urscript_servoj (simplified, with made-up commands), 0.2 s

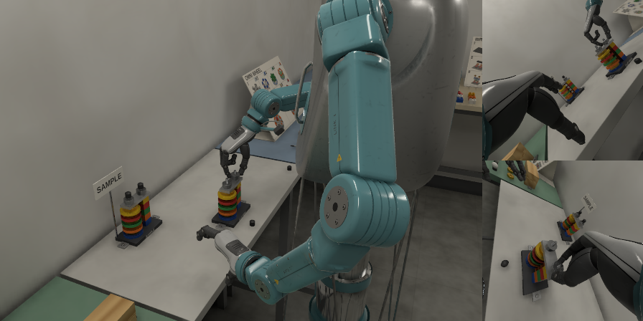R joints 16 31 -55 109 19 -55 18, 347 -73 131, 0 0 -100, 75 66 0, 12, tips 13 27 125, 16 64 126, 7 45 69. L joints -20 48 -40 86 35 37 -5, 274 250 82, 55 -33 -77, -66 40 -64, 96, tips 15 12 123, 21 -106 124, 4 -106 125. Torso joints 503. Base. Camera -36 970 710, 30 -85 -44, -94 -33 0
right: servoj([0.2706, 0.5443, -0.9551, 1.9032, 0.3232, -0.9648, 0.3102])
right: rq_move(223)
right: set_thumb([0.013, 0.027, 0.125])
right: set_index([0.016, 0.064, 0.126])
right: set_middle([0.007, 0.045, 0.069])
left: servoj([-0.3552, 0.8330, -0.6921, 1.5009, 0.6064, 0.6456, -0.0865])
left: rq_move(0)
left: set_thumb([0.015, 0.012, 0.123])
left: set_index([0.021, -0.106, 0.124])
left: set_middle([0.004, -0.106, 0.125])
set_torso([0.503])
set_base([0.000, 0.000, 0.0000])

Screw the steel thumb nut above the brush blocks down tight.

right: servoj([0.2703, 0.5435, -0.9552, 1.9032, 0.3223, -0.9656, 0.3112])
right: rq_move(207)
right: set_thumb([0.014, 0.023, 0.124])
right: set_index([0.016, 0.069, 0.126])
set_base([0.000, 0.000, 0.0001])
